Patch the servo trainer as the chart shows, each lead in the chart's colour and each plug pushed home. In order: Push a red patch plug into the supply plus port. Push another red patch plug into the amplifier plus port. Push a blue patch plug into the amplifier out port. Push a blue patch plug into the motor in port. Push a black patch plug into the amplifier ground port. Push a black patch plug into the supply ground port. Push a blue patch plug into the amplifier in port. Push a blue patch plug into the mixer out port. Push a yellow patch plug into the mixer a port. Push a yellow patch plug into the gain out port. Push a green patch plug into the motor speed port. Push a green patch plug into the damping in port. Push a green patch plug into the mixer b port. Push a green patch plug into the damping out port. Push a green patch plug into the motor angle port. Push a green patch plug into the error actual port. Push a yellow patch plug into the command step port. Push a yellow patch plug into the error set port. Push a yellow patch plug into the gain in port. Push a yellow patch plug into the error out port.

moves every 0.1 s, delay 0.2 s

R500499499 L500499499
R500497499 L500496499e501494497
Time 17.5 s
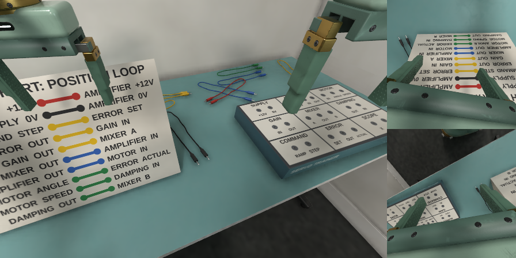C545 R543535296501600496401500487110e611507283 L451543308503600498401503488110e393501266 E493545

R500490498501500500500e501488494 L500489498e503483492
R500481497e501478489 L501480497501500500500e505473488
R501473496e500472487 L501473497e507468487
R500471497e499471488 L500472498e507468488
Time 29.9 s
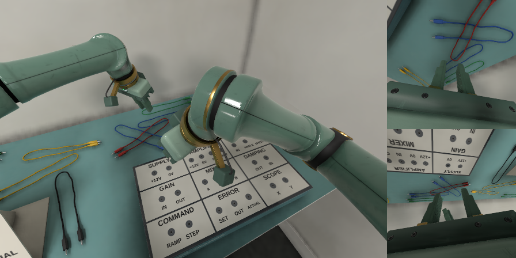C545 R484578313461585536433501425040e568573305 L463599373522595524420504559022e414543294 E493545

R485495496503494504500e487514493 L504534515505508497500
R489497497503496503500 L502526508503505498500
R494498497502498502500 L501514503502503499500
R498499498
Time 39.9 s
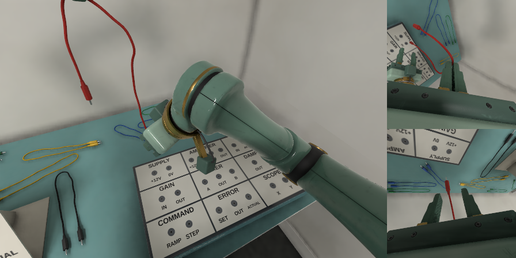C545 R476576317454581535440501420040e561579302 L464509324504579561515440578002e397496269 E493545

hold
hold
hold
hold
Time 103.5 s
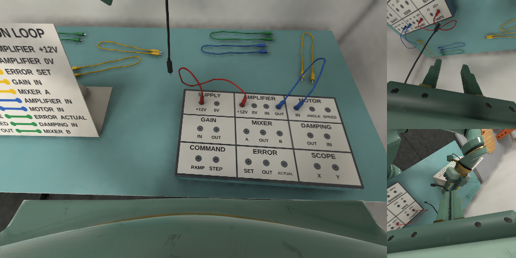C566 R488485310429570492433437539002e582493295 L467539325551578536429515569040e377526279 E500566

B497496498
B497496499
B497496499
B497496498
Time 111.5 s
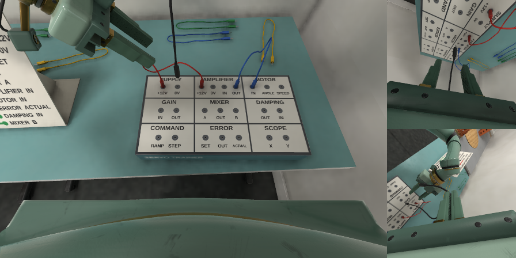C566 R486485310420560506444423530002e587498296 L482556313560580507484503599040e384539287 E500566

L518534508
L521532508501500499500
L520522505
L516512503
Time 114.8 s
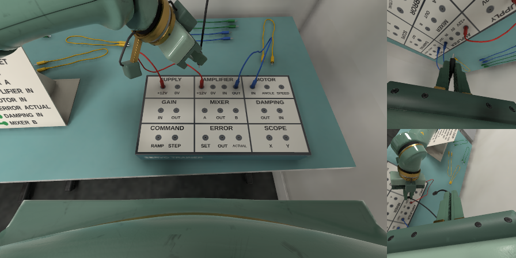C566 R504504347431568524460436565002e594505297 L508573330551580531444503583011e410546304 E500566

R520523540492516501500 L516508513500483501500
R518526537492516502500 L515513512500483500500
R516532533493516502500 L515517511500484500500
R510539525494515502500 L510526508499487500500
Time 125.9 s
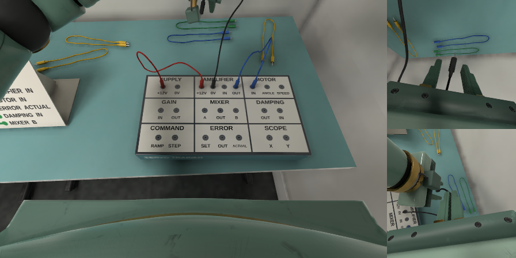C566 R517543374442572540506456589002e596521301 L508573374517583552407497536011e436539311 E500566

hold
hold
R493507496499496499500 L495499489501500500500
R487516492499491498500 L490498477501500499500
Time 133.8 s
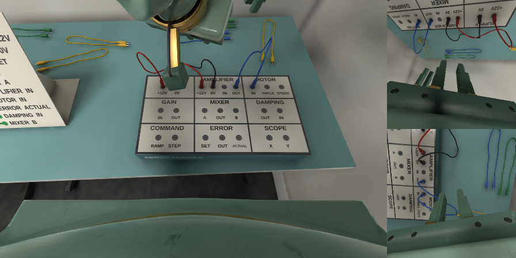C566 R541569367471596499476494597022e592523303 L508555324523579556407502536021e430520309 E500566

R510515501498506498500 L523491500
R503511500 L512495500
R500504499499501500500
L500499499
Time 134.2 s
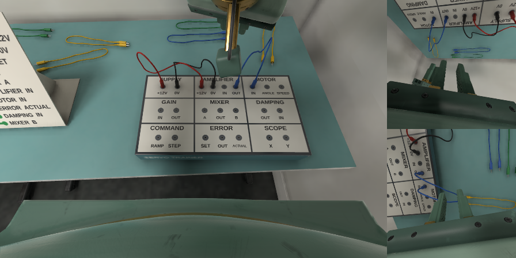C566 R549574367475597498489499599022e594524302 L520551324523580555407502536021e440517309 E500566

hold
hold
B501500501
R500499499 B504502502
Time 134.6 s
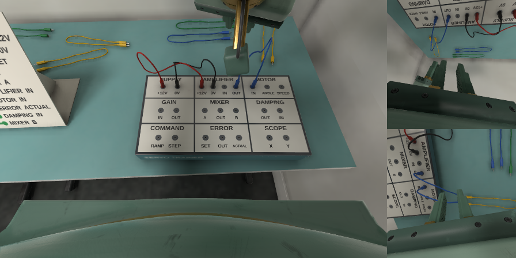C566 R549574367475597497489500599022e594524303 L521551324523580555407502537021e440517310 E500566

B506503504
B509505506
B512506509
B514507510
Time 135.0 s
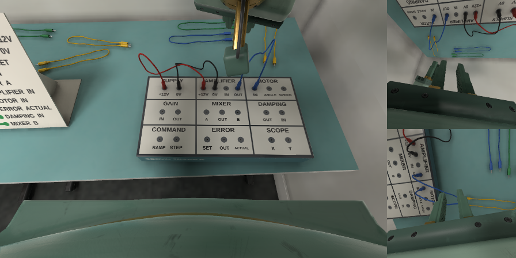C566 R549574367475597497489500599022e594524302 L521551324523580555407502537021e440518309 E500566

B515508511
B517509512
B519510513
B520511514
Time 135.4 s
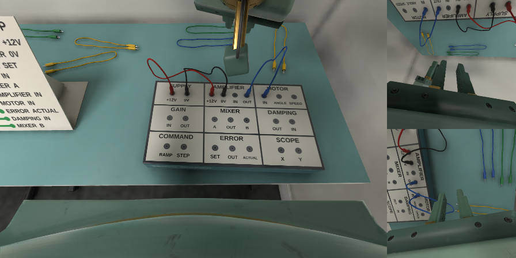C566 R549574367475597497489500599022e594524303 L521551324523580555407502537021e440517310 E500566

L500500500 B521511515
B522511515
B522511515
B521511515
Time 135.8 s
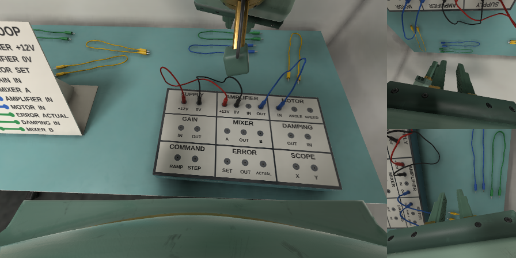C566 R549574367475597497489500599022e594524303 L521551324523580555407502537021e440518310 E500566

B520511514
B520511514
B519510513
B516508511
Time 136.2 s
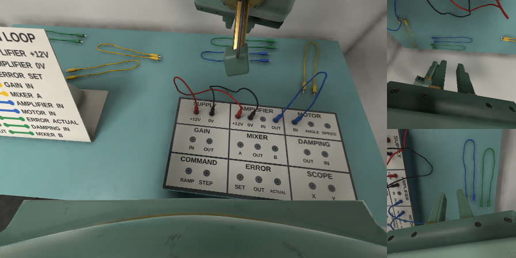C566 R549574367475597497489500599022e595524301 L521551324523580555407502537021e441518309 E500566

B514507510
B512506509
B510505507
B508504505
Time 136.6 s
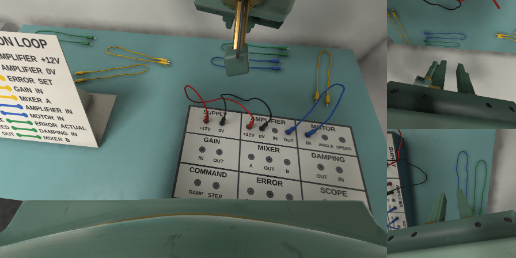C566 R549574367475597497489500599022e594524303 L521551324523580555407502537021e440518310 E500566

B505503503
hold
hold
hold
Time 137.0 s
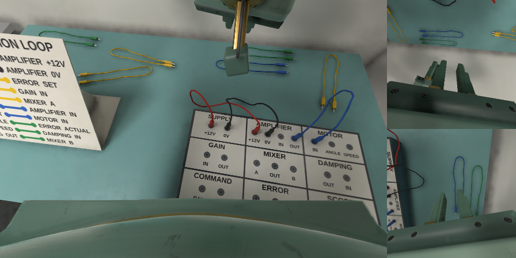C566 R549574367475597497489500599022e594524302 L521551324524580555407502537021e440518309 E500566

hold
hold
hold
hold
R500514500
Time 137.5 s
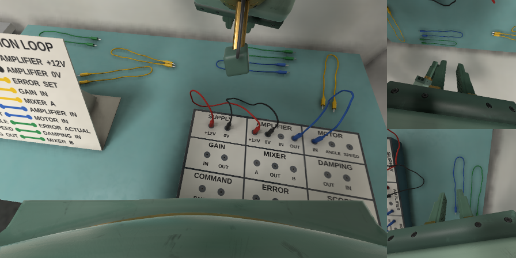C566 R549574367475597497489500599022e594524303 L521551324523580555407502537021e440518310 E500566

R499531500
R498545500500501500500
R497551500
R497555500
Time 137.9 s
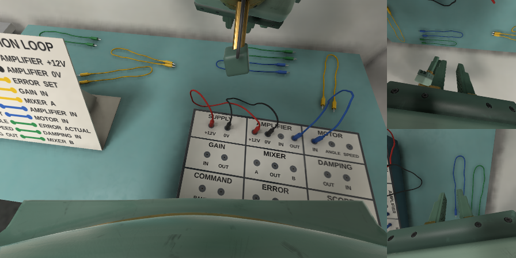C566 R549588367475597497490500600022e594530303 L521551324523580555407502537021e440518310 E500566

R497556501501501500500
R496557502
R494554502501501500500
R495547501
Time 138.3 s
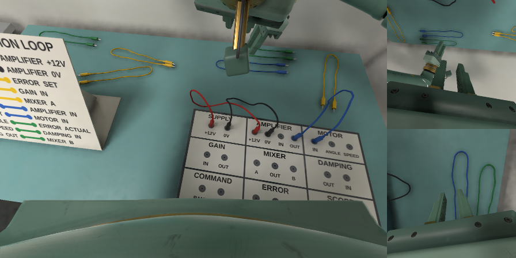C566 R547609368475597498491500600022e592543304 L521551324523580555407502537021e440517310 E500566

R498536500501501500500
R500524500
R500516499
R500508499
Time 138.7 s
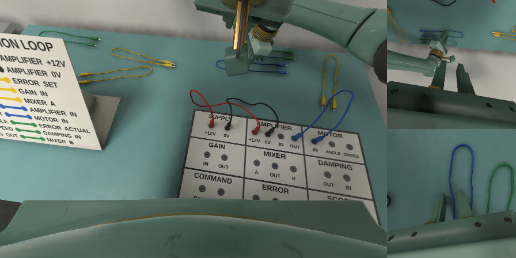C566 R546625368475597498492500600022e588552304 L521551324523580555407502537021e440517310 E500566

hold
hold
R500501500500500500478
hold
hold
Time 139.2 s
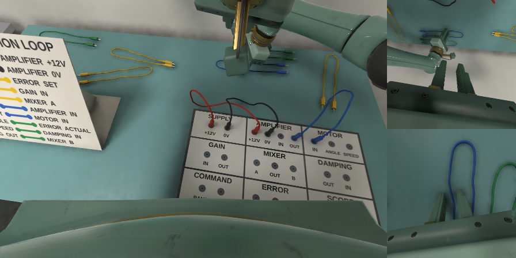C566 R546627368475597498492500600021e587553304 L521551324523580555407502537021e440518310 E500566

hold
hold
hold
R498487500 L500500501500500500519
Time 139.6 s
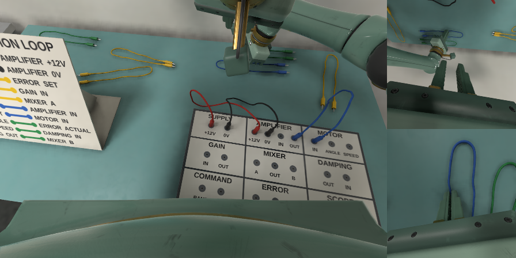C566 R546627368475597498492500600003e587553304 L521551324523580555407502537021e440518310 E500566

R497471499502500500500 L499501502
R495455497503499500500 L498501503
R495446495504499500500e517468498 L497502504
R494442494504499501500 L497501505
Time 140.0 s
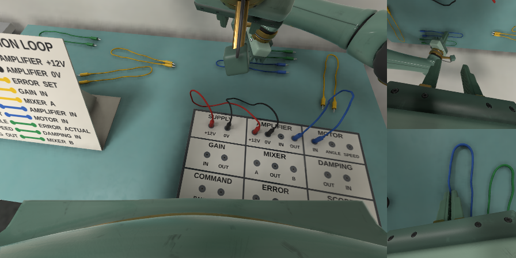C566 R545619368476597500492498600003e591547303 L521551325523580555407502537040e439518310 E500566

R494442494505498501500 L497501506
R493443493505498501500 L498501505
R493442493506498500500 L498501505
R493441492507498501500 L498501505
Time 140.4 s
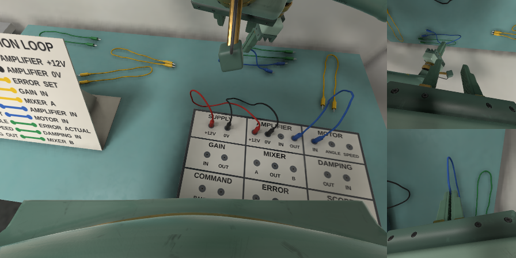C566 R543596366475596507490490599003e598534301 L519552327523580555407502537040e438520310 E500566

R494442492507498501500 L498501505
R493443492507498501500 L498502505
R491444492508498501500 L498502505
R490444491509497501500 L497502505
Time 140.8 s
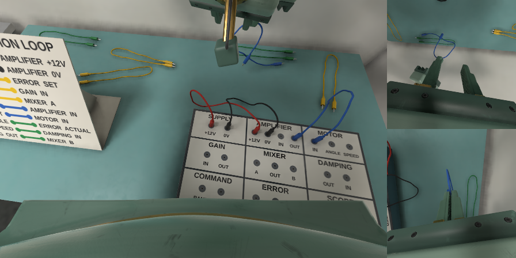C566 R540569363473595518487478597003e601523298 L519553330523580555407502537040e437522310 E500566

R491443491509497502500 L497501506
R492442491509498502500 L498501506
R491443492508498502500 L498501506
R490444493508497502500 L497501506
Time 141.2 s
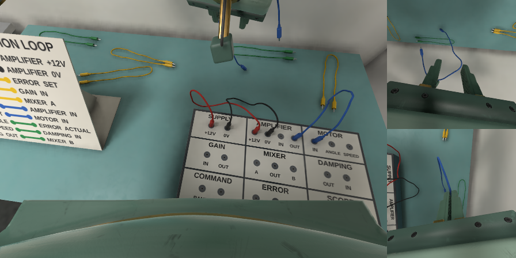C566 R536548360470591528484467593003e603512295 L518554332523580555407502537040e436524311 E500566

R489444493509497502500 L497501506
R489444493509498502500 L497501505
R490442493509498503500 L497501504
R490442493508498503500 L497502504
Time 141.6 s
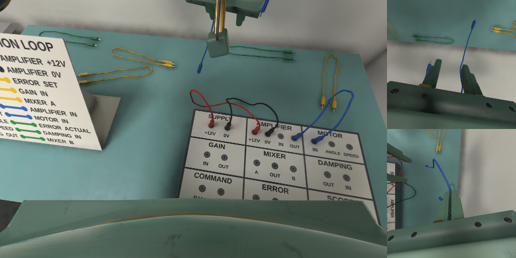C566 R532524357467587538482455588003e600502292 L517555335523580555407502537040e435525311 E500566

R489443493508498503500 L497502505
R492447494508498502500 L498501505
R495453494507498502500 L499501504
R497464495506498502500 L500501502
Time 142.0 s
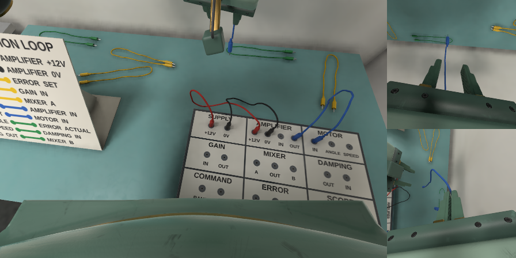C566 R528500355462580546482445581003e595492289 L516555337523580555407502537040e433527311 E500566

R497475496504499502500 L500501501
R498486498 L499501501
hold
hold
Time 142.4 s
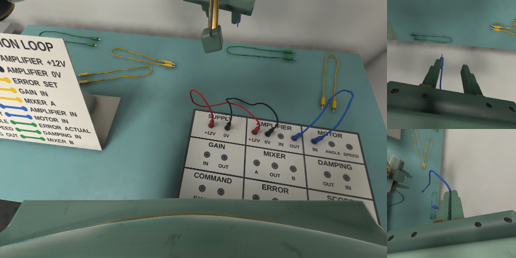C566 R526486353459576551482439577003e592487287 L515556339523580555407502537040e433527311 E500566

hold
R500499499
L500499499 B493497496
B482491488
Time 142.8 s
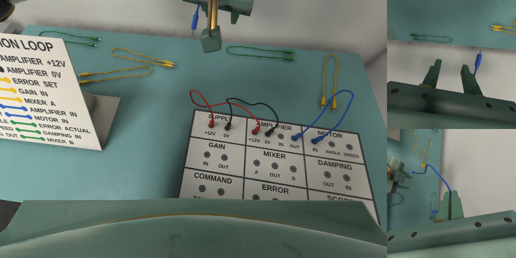C566 R526486353459576551482439577003e592487287 L515556339523580555407502537040e433528311 E500566

B470486480
L503497495501500500500 B460481474
B453479470
B451478469
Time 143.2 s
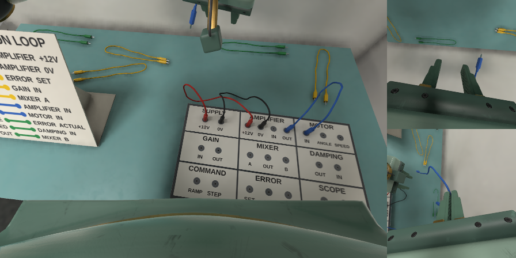C566 R526486353459576551482439577003e592487286 L515556338524580555407502537040e433527311 E500566

B452478469
L500499500 B458480473
B466484478
B478490486
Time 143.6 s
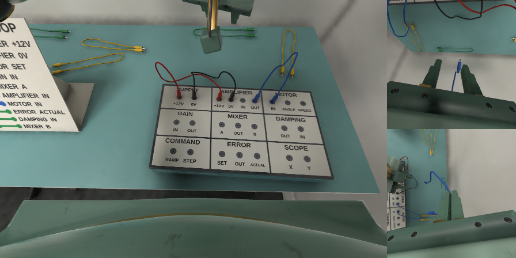C566 R526486353459576551482439577003e594487284 L515556338524580555407502537040e435528310 E500566

hold
hold
hold
hold
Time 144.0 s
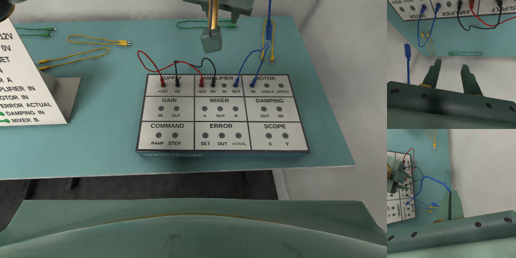C566 R526486353459576551482439577003e592487287 L515556339524580555407502536040e433527311 E500566

hold
hold
hold
hold
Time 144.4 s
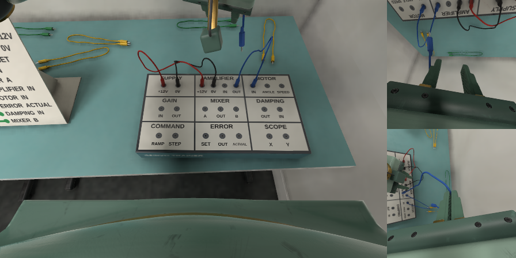C566 R526486353459576551482439577003e592487287 L515556339524580555407502537040e433528311 E500566

hold
hold
hold
hold
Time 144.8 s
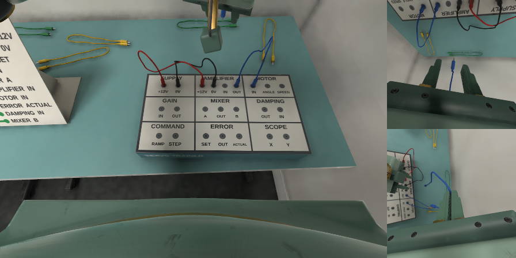C566 R526486353459576551482439577003e592487287 L515556339524580555407502537040e433528311 E500566

R500499499
hold
hold
hold
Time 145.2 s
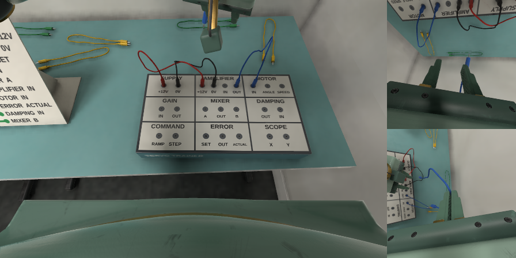C566 R526486353459576551482439577003e592487287 L515556339524580555407502537040e433528311 E500566

hold
hold
hold
hold
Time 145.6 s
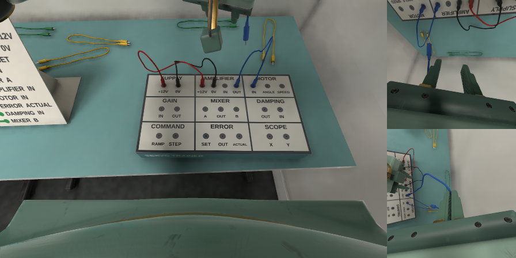C566 R526486353460576551482439577003e592487287 L515556339524580555407502537040e433528311 E500566

hold
hold
hold
hold
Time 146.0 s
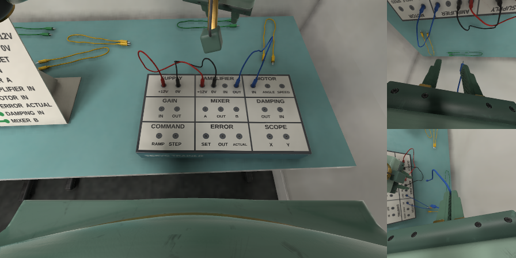C566 R526486353460576551482439577003e592487287 L515556339524580555407502537040e433528311 E500566

hold
hold
hold
hold
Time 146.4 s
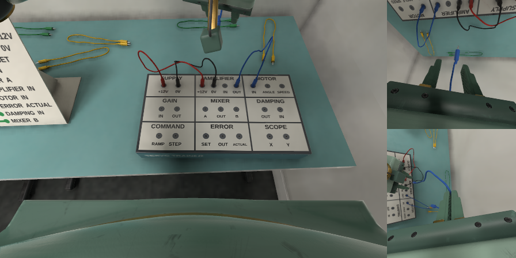C566 R526486353460576551482439577003e592487287 L515556339524580555407502537040e433528311 E500566

hold
hold
hold
hold
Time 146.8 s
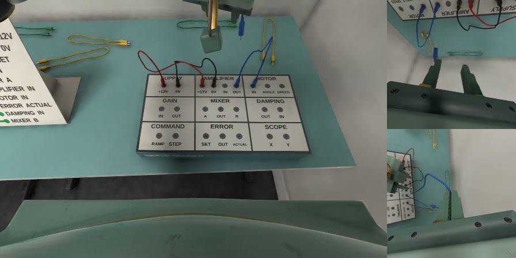C566 R526486353460576551482439577003e592487287 L515556339524580555407502537040e433528311 E500566

hold
hold
hold
hold
